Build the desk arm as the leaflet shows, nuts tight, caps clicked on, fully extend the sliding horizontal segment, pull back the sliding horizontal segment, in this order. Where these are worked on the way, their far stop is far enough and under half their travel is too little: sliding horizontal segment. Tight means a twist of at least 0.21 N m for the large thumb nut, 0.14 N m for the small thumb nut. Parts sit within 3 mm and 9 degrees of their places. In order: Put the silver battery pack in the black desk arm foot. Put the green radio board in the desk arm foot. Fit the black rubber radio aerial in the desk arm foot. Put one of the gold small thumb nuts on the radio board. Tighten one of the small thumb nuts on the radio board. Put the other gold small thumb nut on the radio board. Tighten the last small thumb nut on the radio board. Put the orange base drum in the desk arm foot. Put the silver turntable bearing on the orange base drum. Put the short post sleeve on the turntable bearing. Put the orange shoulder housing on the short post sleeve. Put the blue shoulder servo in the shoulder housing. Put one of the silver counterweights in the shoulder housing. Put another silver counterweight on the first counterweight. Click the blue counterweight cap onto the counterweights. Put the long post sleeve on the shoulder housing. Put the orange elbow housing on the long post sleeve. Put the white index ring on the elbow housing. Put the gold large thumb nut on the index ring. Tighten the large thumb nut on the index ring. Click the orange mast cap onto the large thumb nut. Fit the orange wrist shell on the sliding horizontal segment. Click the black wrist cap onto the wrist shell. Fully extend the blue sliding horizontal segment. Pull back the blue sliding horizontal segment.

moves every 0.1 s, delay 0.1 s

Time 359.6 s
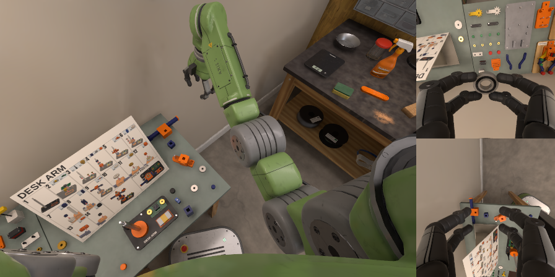C560 R498634383488599510566515426049t519467646i518532647m482533647r482466647e530598308 L322633252497600504417499444029t518524629i518479629m482487630r482513630e396599242

R547496528 Li497511496m497506497r497494496
R541496524 Li497511496m497506497r497494496
R534496519 Li497511496m497506497r497494496
R524497512 Li497511496m497506497r497494496
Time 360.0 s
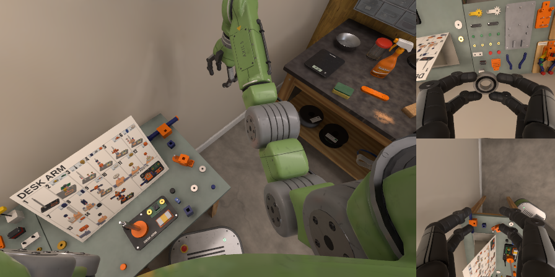C560 R516633394488599509566515426049t519467646i518532647m482533647r482466647e537594315 L322632252497600504417499444029t518524629i518479629m482487630r482513630e396599242

R512498505 Li497511496m497506497r497494496
Li497511496m497506497r497494496
Li497511496m497506497r497494496
Li497511496m497506497r497494496
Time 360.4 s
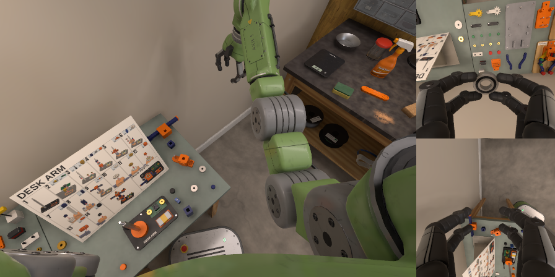C560 R520632397488599510566515426049t519467646i518532647m482533647r482466647e538593316 L322632252497600504417499444029t518524629i518479629m482487630r482513630e396599242

Li497511496m497506497r497494496
Li497511496m497506497r497494496
R501500500 Li497511496m497506497r497494496
Li497511496m497506497r497494496
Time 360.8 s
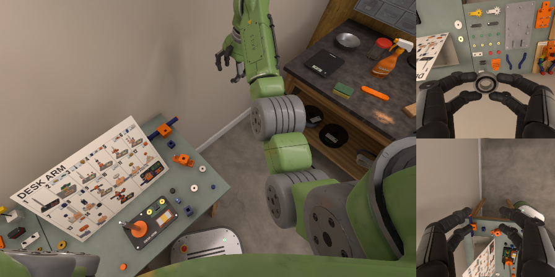C560 R520632397488599510566515426049t519467646i518532647m482533647r482466647e538593316 L322632252497600504417499444029t518524629i518479629m482487630r482513630e396599242

Li497511496m497506497r497494496
Li497511496m497506497r497494496
Li497511496m497506497r497494496
Li497511496m497506497r497494496
Li497511496m497506497r497494496 B500494505
Li497511496m497506497r497494496 B500481514
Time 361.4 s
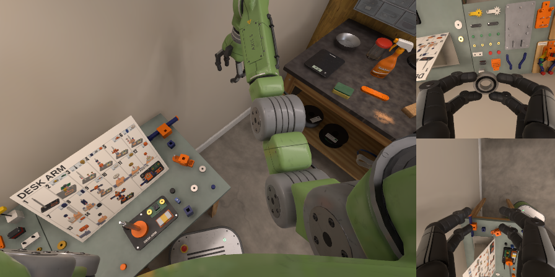C560 R519632397488599510566515426049t519467646i518532647m482533647r482466647e538593316 L322633252497600504417499444029t518524629i518479629m482487630r482513630e397599242

R503500499 Li497511496m497506497r497494496 B500466526
Li497511496m497506497r497494496 B500454535
Li497511496m497506497r497494496 B500445542
Li497511496m497506497r497494496 B500438546
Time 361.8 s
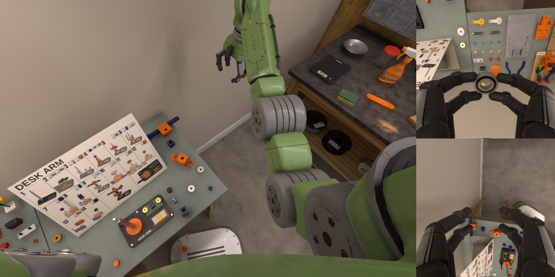C560 R521632397489599510566515426049t519467646i518532647m482533647r482466647e542594318 L324633252497600504417500444029t518524629i518479629m482487630r482513630e403598241

Li497511496m497506497r497494496 B500437547
Li497511496m497506497r497494496 B500440545
Li497511496m497506497r497494496 B501447541
Li497511496m497506497r497494496 B501457534
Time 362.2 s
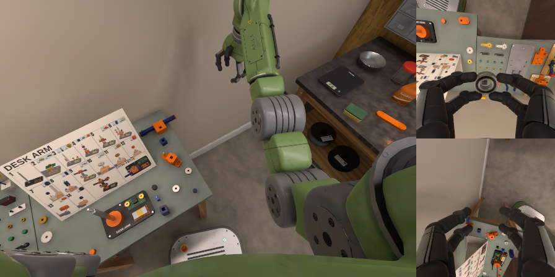C560 R519632397488599510566516426049t519467646i518532647m482533647r482466647e537593318 L322632252496600504417499444029t518524629i518479629m482487630r482513630e396599241

Li497511496m497506497r497494496 B500470524
Lt501491495i497511496m497506497r496494497 B499485512
Li497511496m497506497r496494497 B501491509
Li497511496m497506497r496494496 B504483517
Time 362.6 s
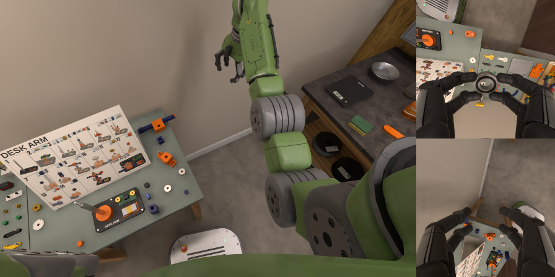C560 R518633397488599510566515426049t519467646i518532647m482533647r482466647e535593316 L321632252496600504417499444028t518524629i518479629m482487630r482514630e394599241

Li497511496m497505497r497493496 B507467533
Li497511496m497505497r497493496 B510454547
Li497511496m497505498r497494497 B512446555
Li497511496m497505498r497494497 B513442556
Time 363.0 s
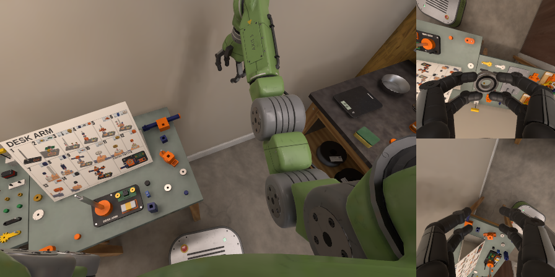C560 R522632397489599510566515426049t519467646i518532647m482533647r482466647e543594319 L325634253497600504417500444028t519523629i518479629m482488630r482513630e404598242

Li497511496m497505498r497494497 B512446553
Li497511496m497505498r497494497 B511456545
Li497511496m497505497r497494497 B507470532
Li497511496m497505497r497494497 B503486515
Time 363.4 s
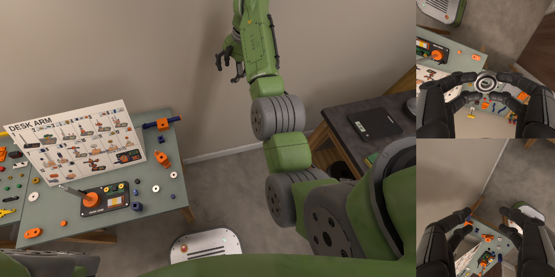C560 R518633397487599510566516426049t519467646i518532647m482533647r482466647e533593317 L321631252496600504417499444028t519523629i518480629m482488630r482513630e393599241

Li497511496m497505497r497494497
Li497511496m497505497r497494497
Li497511496m497505497r497494497
Li497511496m497505497r497494497
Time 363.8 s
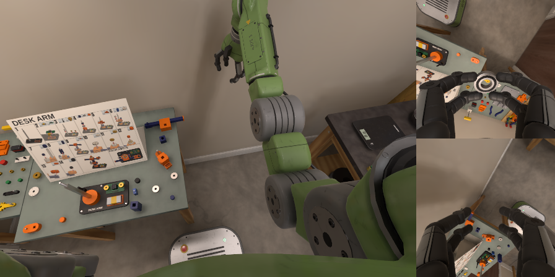C560 R520632397489599510566515426049t519467646i518532647m482533647r482466647e539594316 L323633251497600504417500444028t519523629i518480629m482488630r482513630e398599242

Li497511496m497505497r497494497
Li497511496m497505497r497494497
Li497511496m497505497r497494497
Li497511496m497505497r497494497
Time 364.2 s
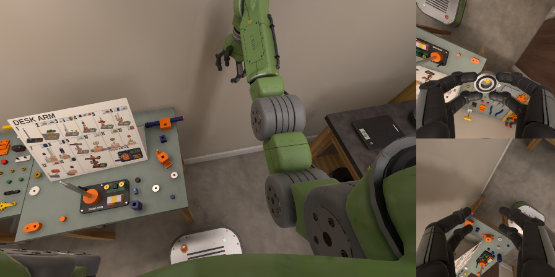C560 R519633397488599510566515426049t519467646i518532647m482533647r482466647e537593316 L322632252496600504417499444028t519523629i518480629m482488630r482513630e395599242

Li497511496m497505497r497494497
Li497511496m497505497r497494497
L503503502i497511496m497505497r497494497
L507511508i497511496m497505497r497494497
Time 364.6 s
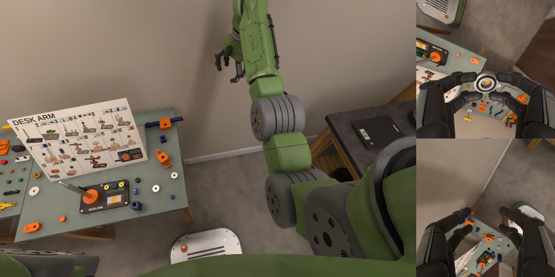C560 R520632397488599510566515426049t519467646i518532647m482533647r482466647e538594316 L322633252497600504417500444028t519523629i518480629m482488630r482513630e397599242

L510523516t499491495i497511496m497505497r497494497e508516507
L512534522i497511496m497505497r497494497e514518508
Re499499501 L513542527i497511496m497505497r497494497e516522510
L513547529i497511496m497506497r497495497
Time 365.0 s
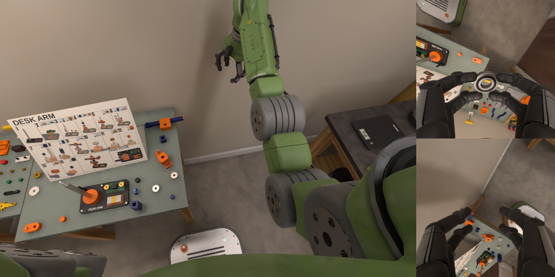C560 R519632397488599510566515426049t519467646i518532647m482533647r482466647e537593316 L325644259497600504417499444028t518524629i518479629m482487630r482513630e401606245

L513549531i497511497m497506497r497495497
L514550532i497511497m497506497r497495497
L515550532i497511496m497506497r497495497
L516550532i497511496m497506497r497495497
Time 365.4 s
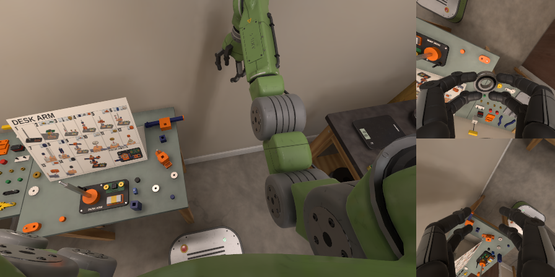C560 R519632397488599510566515426049t519467646i518532647m482533647r482466647e538593316 L331664272497600503417500444029t518524629i518479630m482487630r482513630e407618250

L516550532i497511496m497506497r497495497
L516550531i497511496m497506497r497495497
L516551530i497512495m497506497r497495497
L516551529501500502500i497512495m497506496r497495497
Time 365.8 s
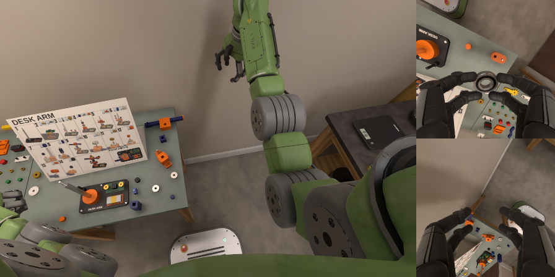C560 R519632397488599510566515426049t519467646i518532647m482533647r482466647e537593316 L337685285497600503417500444029t518524629i518479629m482487630r482513630e410627254

L516550529i497511495m497506496r497495497
L514547528i497511496m497506497r497495497
L511542523i497511496m497506497r497495497
L508534516i497511496m497506497r497495497
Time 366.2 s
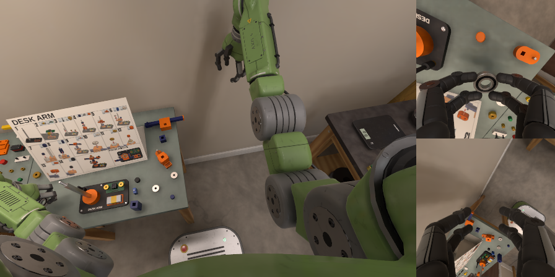C560 R519632397488599510566515426049t519467646i518532647m482533647r482466647e537593316 L342706297496600503417499444028t518524629i518479629m482487630r482513630e412631258

L505523509i497511496m497506497r497495497
L503510503i497511496m497506497r497495497
Li497511496m497506497r497495497
Li497511496m497506497r496495497
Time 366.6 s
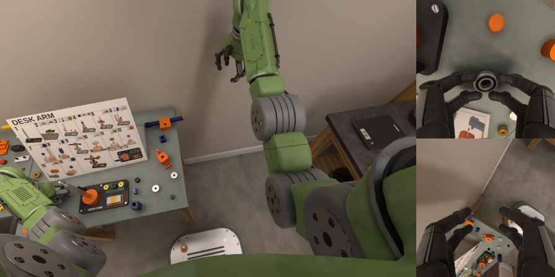C560 R519632396488599510566515426049t519467646i518532647m482533647r482466647e538593316 L344714301496600504417499444028t518524629i518479629m482487630r482513630e411631259

Li497511496m497506497r496495497
Li497511496m497506497r496495497
Li497511496m497506497r496495497
Li497511496m497506496r496495497
Li497511496m497506496r496495497
L501499499i497511496m497506497r496495497
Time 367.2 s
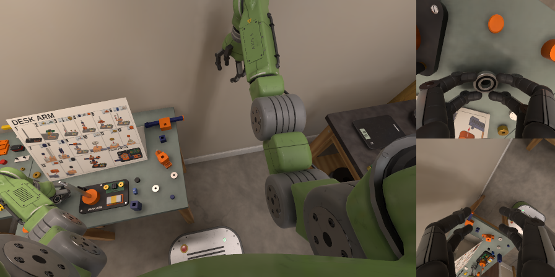C560 R519632397488599510566515426049t519467646i518532647m482533647r482466647e537593316 L344714301496600504417499444028t518524629i518479629m482487630r482513630e411631259

L501500499i496511496m497506497r496495497
L500502499i496511496m497506497r496495497
L500503500500500501500i496511496m497506497r496495497
L501503500i496511496m497506497r496495497
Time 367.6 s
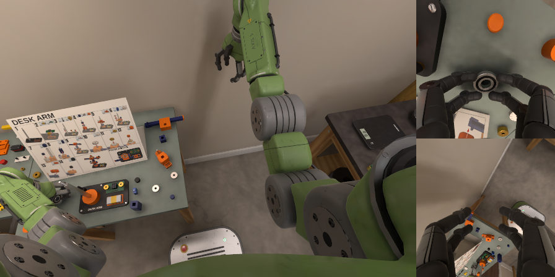C560 R519632397488599510566515426049t519467646i518532647m482533647r482466647e537593316 L343715301495600504417498444028t518524629i518479629m482487630r482513630e411631260

L502503500i496511496m497506497r496495497
L501503499i496511496m497506496r497495497
L501504499i496511496m497506496r497495497
L501498499i496511495m497506496r497495497
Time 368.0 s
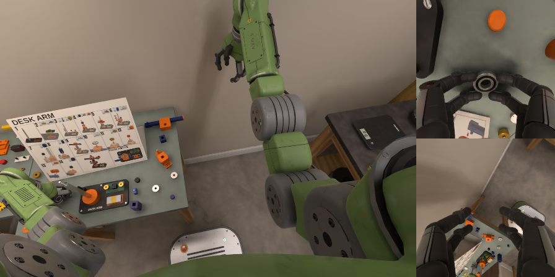C560 R519632397488599510566515426049t519467646i518532647m482533647r482466647e537593316 L343717301495600504417498444029t518524629i518479629m482486630r482513629e411631260

Li496512495m497507497r497495498
Li496511495m497507497r497495498
Li496511496m497506497r497495498
L501499499i496511496m497506497r497495497
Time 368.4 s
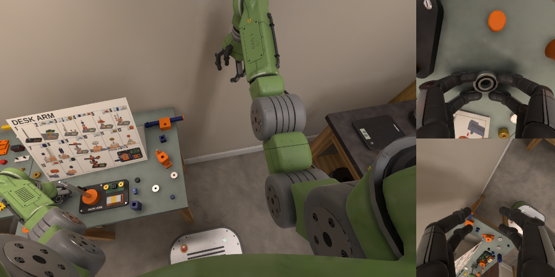C560 R519632397488599510566515426049t519467646i518532647m482533647r482466647e538593316 L344716301495600504417498444028t518524629i518479629m482487630r482513630e411631260

Li496511496m497506496r497495497
Lt500494497i497508497m498505497r498497498
Lt500498499i499503499m499501499r499499499
Lt500501500i500499500m500499500r500501500
Lt500501500i500499500m500498500r500501500
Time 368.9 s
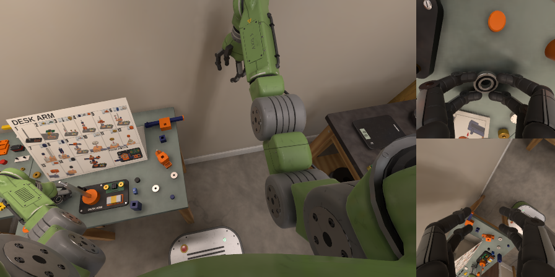C560 R519632397488599510566515426049t519467646i518532647m482533647r482466647e537593316 L343716301495600504417498444030t518524629i518479629m482487630r482513630e411631260

Lt500502500i500498500m500497500r500502500
Lt500503500i500498500m500497500r500503500
Lt500506500i500494500m500491500r500510500
Lt500509503i500488505m500484500r500517500
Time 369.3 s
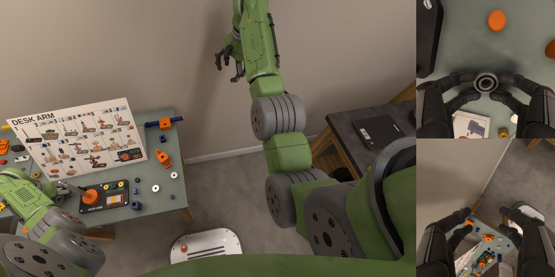C560 R519632397488599510566515426049t519467646i518532647m482533647r482466647e537593316 L344716301495600504417498444035t518527629i518476629m482483630r482516630e411631260

Lt500505502i500491503
Lt501501501i500496500m500491500r500509500
hold
hold
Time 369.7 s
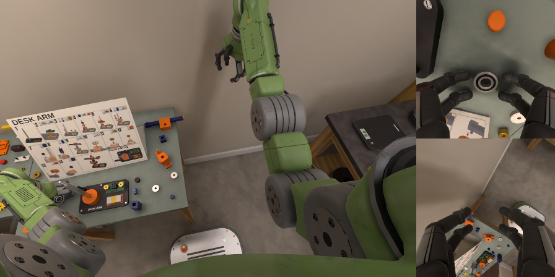C560 R519632397488599510566515426049t519467646i518532647m482533647r482466647e537593316 L344716301495600504417498444049t518533631i518467632m482469630r482531630e411631260

Li500500499
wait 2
L501497499
L501495499
L501486499
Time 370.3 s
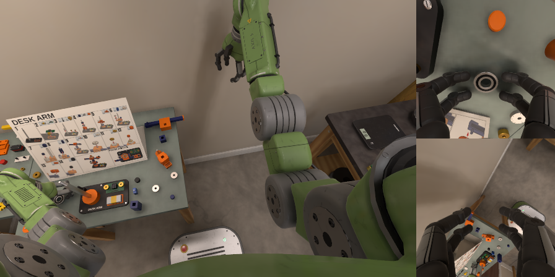C560 R519632397488599510566515426049t519467646i518532647m482533647r482466647e537593316 L344716301495600504417498444049t519532631i518468630m482468630r482532630e411631259

L500478500499497500500
L496476503498485497500
L493480505497475495500
L493487504497480496500
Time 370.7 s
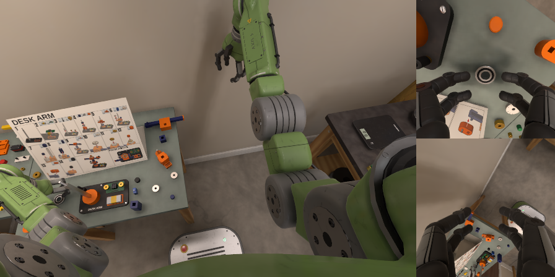C560 R519632397488599510566515426049t519467646i518532647m482533647r482466647e537593316 L342708302497600502425499434049t519532631i518468630m482468630r482532630e408629261

L498496501498491498500
hold
hold
hold
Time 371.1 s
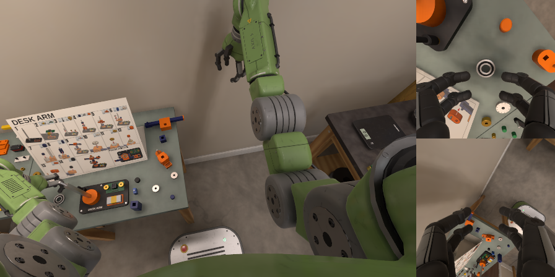C560 R519632396488599510566515426049t519467646i518532647m482533647r482466647e538593316 L341707302499600499435499424049t519532631i518468630m482468630r482532630e407627262

hold
hold
hold
hold
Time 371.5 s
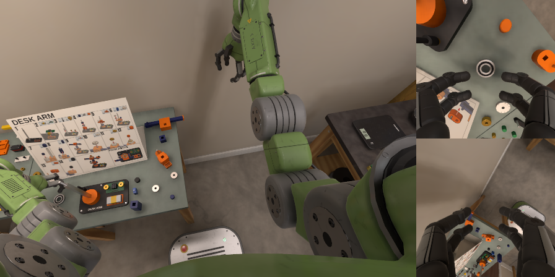C560 R519632397488599510566515426049t519467646i518532647m482533647r482466647e537593316 L341707302499600499434499424049t519532631i518468630m482468630r482532630e407627263

hold
L501507500t500503503i500497504m500497504r500503504
L500516500
L500521500t500502503
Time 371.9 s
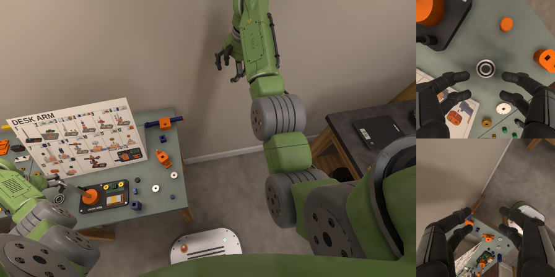C560 R519632397488599510566515426049t519467646i518532647m482533647r482466647e537593316 L341710302499600499434499425054t519535633i518465634m482465633r482535633e406627263

L500518500501501501500i500500501
L500510499r500500501
L501503498
hold
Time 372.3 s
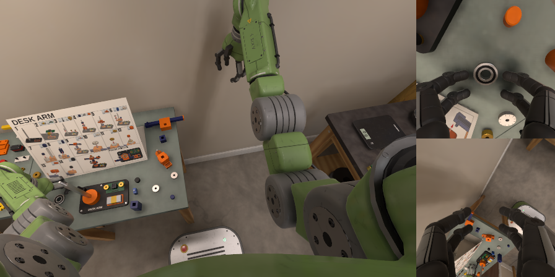C560 R519632396488599510566515426049t519467646i518532647m482533647r482466647e538593316 L341715302499600500434499425054t519535635i518465634m482465634r482535635e405627264

hold
hold
hold
hold
L501501500t500496496i500502498m500502499r500498498
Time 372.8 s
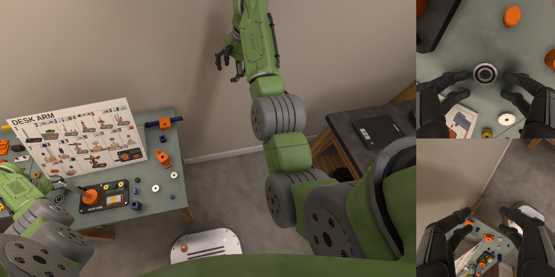C560 R519632397488599510566515426049t519467646i518532647m482533647r482466647e537593316 L341715302499600500434499425054t519535635i518465634m482465634r482535635e405627264

L501503499t500495498i500507498m500507498r500493498
L502505499t500499498i500502497m500502497r500498497
L502507499t500499501i500504499m500504499r500496499
L502505499t500493499i500511497m500511497r500489497
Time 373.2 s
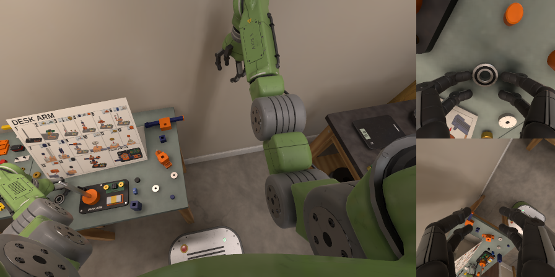C560 R519632397488599510566515426049t519467646i518532647m482533647r482466647e537593316 L340717302498600500434499425046t519531632i518469631m482469631r482531632e404626264

Lt500490497i500516494m500516494r500484494
Lt500493496i500510495m500510495r500490495
Lt500494498i500507498m500503499r500497499
Lt500496500i500503500m500496502r500504502
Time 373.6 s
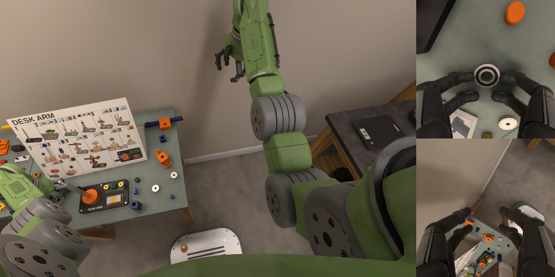C560 R519632397488599510566515426049t519467646i518532647m482533647r482466647e537593316 L340718302499600499434499425037t519528629i518475629m482482627r482518627e403626265

Lt500493499i500508499m500500501r500500501
Lt500490498i500513496m500506498r500494498
Lt500490497i500515495m500508497r500492497
Lt500487496i500517494m500508497r500492497
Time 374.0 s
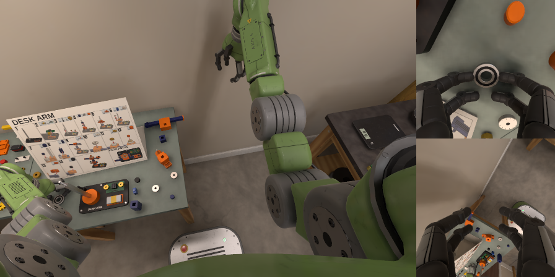C560 R519632397488599510566515426049t519467646i518532647m482533647r482466647e537593316 L340718302498600500434499425036t519527630i518475630m482485626r482515627e403626265

hold
hold
hold
hold
L503499499
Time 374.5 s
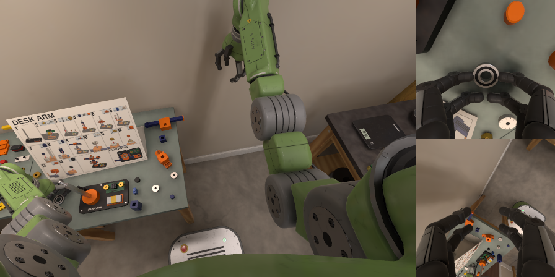C560 R519632397488599510566515426049t519467646i518532647m482533647r482466647e537593316 L340717302498600500434499425035t519526630i518474630m482490625r482510625e403626265

L503496499
L502493500
L501490500
L501488499
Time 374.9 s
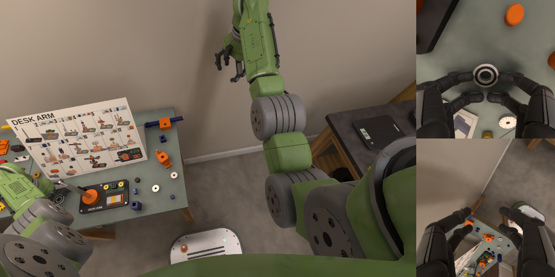C560 R519632397488599510566515426049t519467646i518532647m482533647r482466647e538593316 L341716302499600500434499425036t519525631i518474631m482490625r482510625e405627264

L501487499
L502490499
L501492500
L501496499
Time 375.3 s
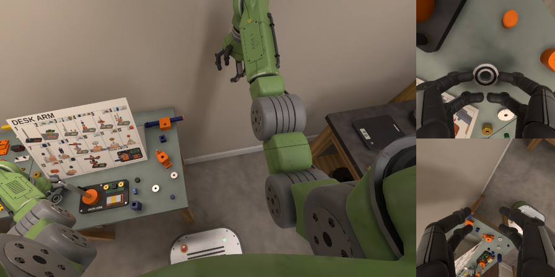C560 R519631397488599510566515426049t519467646i518532647m482533647r482466647e537593316 L341712302498600500434499425036t519525631i518474631m482490625r482510625e406627263

hold
hold
hold
L502486499500499500500
